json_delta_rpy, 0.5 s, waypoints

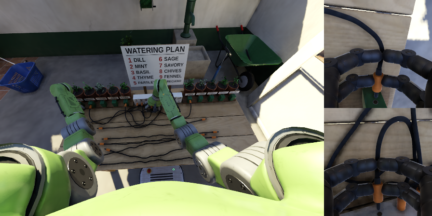R 523 56 38, -7 31 -95, 1 95 31, 0, tips 18 -8 131, 18 6 130, -18 11 129, -18 -12 129. L 521 600 42, -5 28 -96, -8 96 28, 0, tips 19 12 131, 18 -3 132, -18 -11 130, -18 12 130. Base. Camera 103 -2 744, 53 -3 -85, -6 -100 0

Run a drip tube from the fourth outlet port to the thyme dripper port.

{"right": {"position": {"x": 9.4, "y": 0.9, "z": 0.0}, "rotation": {"roll": 0.0, "pitch": 2.2, "yaw": 1.1}, "thumb": {"thumb_x": 0.2, "thumb_y": 20.1, "thumb_z": -17.3}, "index": {"index_x": 0.0, "index_y": -28.4, "index_z": -24.4}, "middle": {"middle_x": 0.0, "middle_y": -26.8, "middle_z": -19.9}, "ring": {"ring_x": 0.0, "ring_y": 28.8, "ring_z": -21.3}}, "left": {"position": {"x": 11.0, "y": 0.8, "z": 0.3}, "rotation": {"roll": -0.5, "pitch": 1.3, "yaw": 0.1}, "thumb": {"thumb_x": -1.1, "thumb_y": -20.4, "thumb_z": -15.4}, "index": {"index_x": 0.0, "index_y": 29.1, "index_z": -27.8}, "middle": {"middle_x": 0.0, "middle_y": 28.6, "middle_z": -22.0}, "ring": {"ring_x": 0.0, "ring_y": -30.1, "ring_z": -23.1}}, "base": {"forward": 0.1, "left": 0.0, "turn_left": 0.0}}
